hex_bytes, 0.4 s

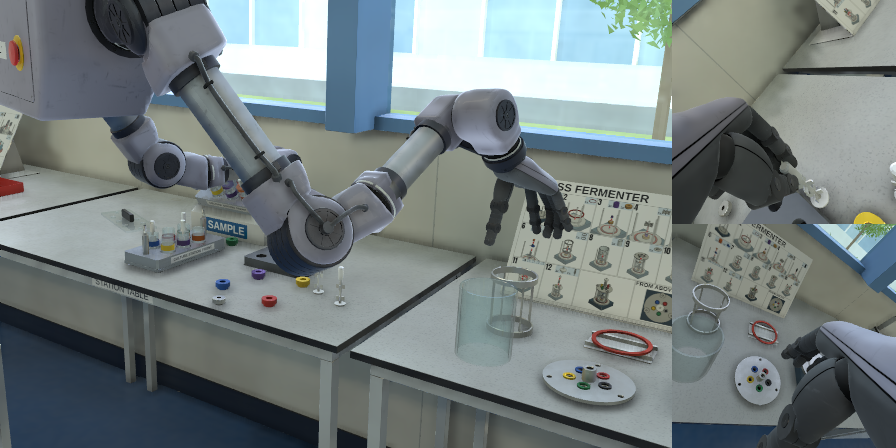R 299 322 1116, 0 100 0, 84 0 54, 96, tips 15 -12 123, 26 105 124, 5 106 125, -16 106 122, -40 102 103. L -33 509 1712, 7 100 4, -86 8 -50, 2, tips 14 -37 124, 21 -57 126, 5 -50 123, -11 -40 59, -27 -38 54. Base. Camera 1425, 1 27 96, 100 -3 0

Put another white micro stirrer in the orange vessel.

8008008008008008000008008008008008008008008008008008008008008008006DC8B375681A80D7FFFFF8008008008008008008008008007FF7F47EC7FF7F57EE800800800
